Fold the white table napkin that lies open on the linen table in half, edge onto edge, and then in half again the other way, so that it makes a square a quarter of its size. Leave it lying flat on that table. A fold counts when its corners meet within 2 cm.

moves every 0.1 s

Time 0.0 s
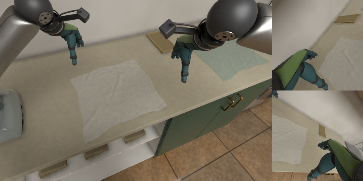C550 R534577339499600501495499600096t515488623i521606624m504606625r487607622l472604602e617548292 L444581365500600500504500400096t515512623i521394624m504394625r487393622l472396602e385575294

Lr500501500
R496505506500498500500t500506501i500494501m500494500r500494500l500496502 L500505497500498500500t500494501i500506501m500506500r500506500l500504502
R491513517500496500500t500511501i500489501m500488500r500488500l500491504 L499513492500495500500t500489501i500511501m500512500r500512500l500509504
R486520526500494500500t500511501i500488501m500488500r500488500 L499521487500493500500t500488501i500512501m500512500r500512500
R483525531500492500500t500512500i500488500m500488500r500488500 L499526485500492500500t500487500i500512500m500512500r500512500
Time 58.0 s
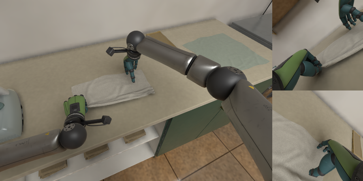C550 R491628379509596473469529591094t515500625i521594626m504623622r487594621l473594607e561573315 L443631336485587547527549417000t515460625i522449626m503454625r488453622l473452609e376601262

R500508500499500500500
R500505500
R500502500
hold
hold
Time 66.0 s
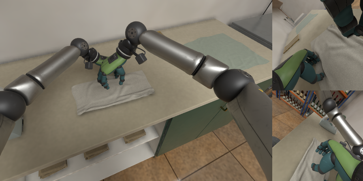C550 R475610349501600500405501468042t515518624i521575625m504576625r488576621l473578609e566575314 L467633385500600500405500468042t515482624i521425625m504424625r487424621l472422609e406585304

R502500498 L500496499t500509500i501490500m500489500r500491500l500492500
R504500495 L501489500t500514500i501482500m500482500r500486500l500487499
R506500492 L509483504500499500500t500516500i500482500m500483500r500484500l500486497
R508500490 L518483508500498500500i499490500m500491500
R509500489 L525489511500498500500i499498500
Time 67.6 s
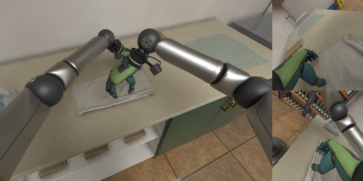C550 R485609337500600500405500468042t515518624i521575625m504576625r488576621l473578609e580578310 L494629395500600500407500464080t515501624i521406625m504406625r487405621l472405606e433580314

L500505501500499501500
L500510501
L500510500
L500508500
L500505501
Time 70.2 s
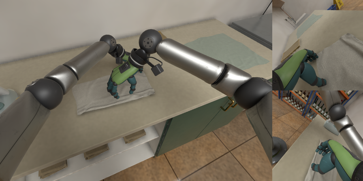C550 R488611337501600500405500468042t515518624i521575625m504576625r488576621l473578609e582579309 L496633393501600501406501465081t515501624i521406626m504404625r487405621l472405606e432582313

R529516513e519504492
R532518519500500501500e518506491 Lm501501500
R530517524e511505493
R528516530e504502497 Lm501502500
R523514534 Lm500502500
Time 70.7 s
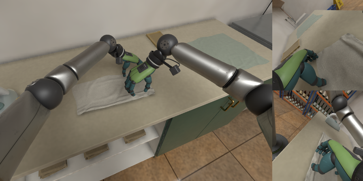C550 R504620349500600500405500468042t515518624i521575625m504576625r488576621l473578609e589581306 L496634393501600501406501465080t515501624i521406625m505405625r487405621l472405606e432582313

R516514537
R507516538 Li501500500
R501517537
R498515531
R496513522501500500500
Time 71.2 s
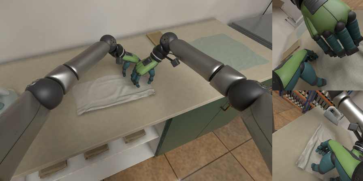C550 R508629368500600499405499468042t515518624i521575625m504576625r488576621l473578609e577581310 L496634393501600501406501465080t515501624i521406625m505405625r487405621l472405606e433582313

R497514511
R499513504 Lm499502501
R500510501 Lt501500501
R499506500
R499503500
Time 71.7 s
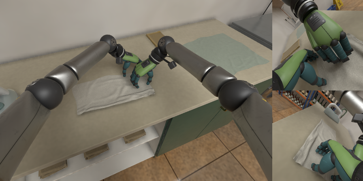C550 R507634371500600500405500468042t515518624i521575625m504576625r488576621l473578609e572582311 L496633393501600501406501466080t515501625i521406625m504406625r487405621l472405606e433582313

Lt500501500m500501500
Lt500497500i499502500r500506500l500505502
Lt500491501i499505501m500503500
Lt500485501i499508501m500504500
Lt500489501i500506501
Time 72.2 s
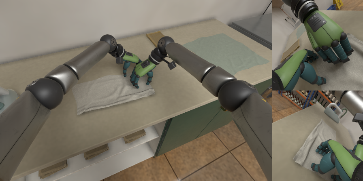C550 R507635371500600500405500468042t515518624i521575625m504576625r488576621l473578609e572582311 L496633393501600501406501466075t515497625i521408626m504407625r487410621l472409608e433582313

Lt500495500i500503500r500501500
Lm500501500r500502500l501502501
Lt500501499i500500499
Lt500503500r500502500l500502501
L500502500499500502500t500503500m500501500r500503500l500503500
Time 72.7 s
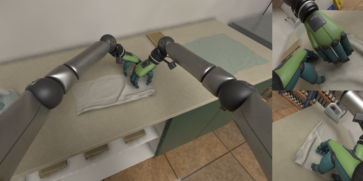C550 R507635371500600500405500468042t515518624i521575625m504576625r488576621l473578609e572582311 L496633393501600500406501465066t515492625i521411625m504410625r487413621l473411609e433582313

R501501500500500501500 L500501500498500505500t500502500i500501500m500502500r500503500l500503500
R501501499 L500501500t501501499
R501501497 Lt500506499i500494500m500495500r500490500l500492498
R501500495499501500500 Li501492500m500493500l500492498
R502500494 L499500500i501492500m500492500
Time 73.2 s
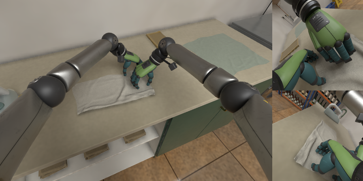C550 R507635370499600500405499469042t515518624i521575625m504576625r488576621l473578609e574583310 L496633393497600499406497465076t515498625i521407626m504408625r487408622l472408608e435580314

R502501495500501500500e510499498 L499495500500500500500i501495500l500497499
R502501495 L498488500500500499500i500499500
R502500496500501500500 L496482500501501498500i500502500m500501500
R501500497 L495481500501501498500i499503500m500502500
L495488500m500503500
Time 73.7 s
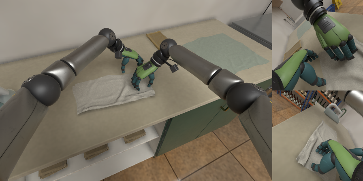C550 R508635367499600500405499470042t515518624i521575625m504576625r488576621l473578609e578583309 L494626393499600500406499466081t514500624i521405626m504404625r487405621l472405607e431579314

Li500501500
L500499500m500501500
hold
L499499500t501498500i500502500m500502500r500503500l500502501
L488498498t501492500i500507500m500508500r500508500l500507502
L475497496500499500500t500488500i500512500m500512500r500512500l500511502
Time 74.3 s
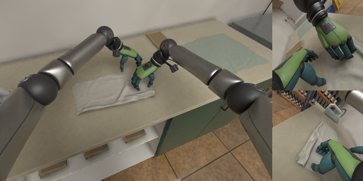C550 R508635367499600500405499470042t515518624i521575625m504576625r488576621l473578609e578583309 L492625393499600500406499466074t515498624i521408626m504408625r487408621l472407608e428579314

L461497494500498500500t500488500i500511500m500512500r500512500l500511501
L453498492500497500500t500489500i500511500m500512500r500511500l500506500e459502488
L449500490t500497500i500502500m500501500r500505500l500504500e458502485
L448501489499498500500t501485498i500508499m500504499r500504500l500504500e460503483
L450504488499497500500t500499500i500503500m500503500e463504481
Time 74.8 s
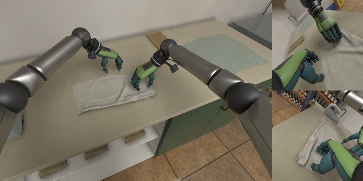C550 R508635367499600500405499470042t515518624i521575625m504576625r488576621l473578609e578583309 L467624388499600500407499462046t515483624i521422625m504421625r487422621l472420609e407580307

L451508488500497500500t500495500i500504500m500503500e466505480
L462511491500498500500t499504500i500500501m500502500e475505483
L475515494500498500500t500502500
L488514497
L495513498i500500499
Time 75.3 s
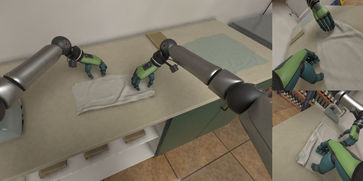C550 R508635367499600500405499470042t515518624i521575625m504576625r488576621l473578609e578583309 L449630384499600500409500458042t515481624i521425626m504425625r487424621l472422609e395583299

L499510500
L500508500500500499500
L500504500
hold
L500501500
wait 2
Li500500501
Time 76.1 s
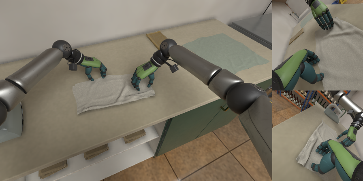C550 R508635367499600500405499470042t515518624i521575625m504576625r488576621l473578609e578583309 L449634384500600500409500458042t515482624i521425625m504425625r487424621l472422609e396585298

L499501498500499499500
L498501496
L498502495500498500500
L498502494500497500500
L497502494500497500500
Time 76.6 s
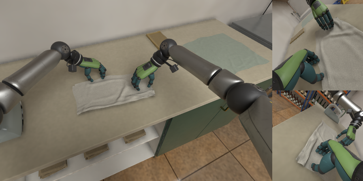C550 R508635367499600500405499470042t515518624i521575625m504576625r488576621l473578609e578583309 L448633382501600501411502455042t515482624i521425626m504425625r487424621l472422609e393586296

L497502494500497500500
L498502495
L498502496500499500500
L499502498500499500500
Lt500500501i500500499
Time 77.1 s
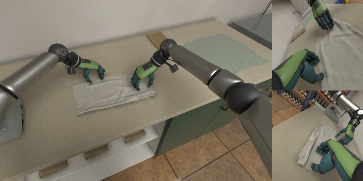C550 R508635367499600500405499470042t515518624i521575625m504576625r488576621l473578609e578583309 L447633380502600501412502453042t515481624i521424626m504425625r487424621l472422609e390586294

hold
Lt500501501
L500502499
R500499500 L500501499
R500493500 L500497500
R499485499 L500490500500501501500
R491475496500500499500 L503479500500503501500t500501499
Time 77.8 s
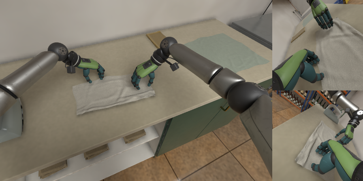C550 R508633367499600500405499470042t515518624i521575625m504576625r488576621l473578609e578582309 L447632380501600501412501452042t515482625i521425625m504425625r487424621l472422609e390585294

R482469492 L507472499499505500500t500500499
R472470489 L513471498499506500500
R468476486 L518473498500506501500
R465478484500501499500 L522476498500506501500
R464480484e486490506 L524478497499506500500e509488511
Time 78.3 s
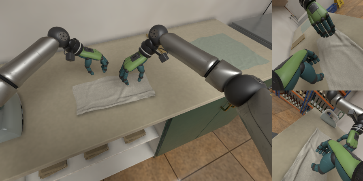C550 R493617361500600500404500471042t515518624i521575625m504576625r488576621l473578609e574577312 L455617379499600500407499462042t515482624i521425625m504425625r487424621l472422609e393580299

R463483484e484490506 L525480497499506500500
R463485483 L525482497500505500500
R469490485 L523487497500504500500
R475494489 L519491498500503500500
R486497494 L511496498500502500500
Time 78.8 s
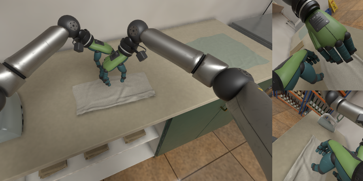C550 R475610353501600500404501471042t515518624i521575625m504576625r488576621l473578609e565574315 L467608377499600500404499471042t515482624i521425625m504425625r487424621l472422609e399576304

hold
R500500500
hold
R500504500 L500503500
R499519499500501500500 L499519499
